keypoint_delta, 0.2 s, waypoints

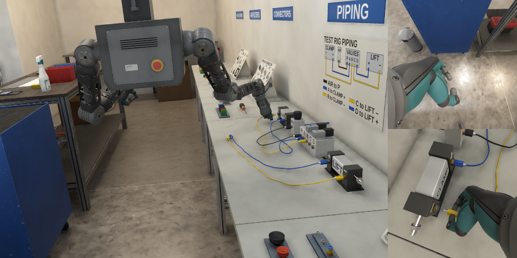R 415 616 2014, 38 73 56, 3 60 -80, 3, tips 18 33 106, 18 59 108, 7 45 63, -10 43 56. L -408 457 2004, 28 80 53, 84 -47 26, 13, tips 17 -27 106, 17 -67 108, 6 -44 74, -10 -41 66. Base. Camera 1447, -3 31 95, 100 9 0

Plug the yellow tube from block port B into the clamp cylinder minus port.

R504496500500503497500497504t501508496i501493497m500500500r500500500 L500499502505500498497504496t500500500i501500500m500500500r500500500 B500500499
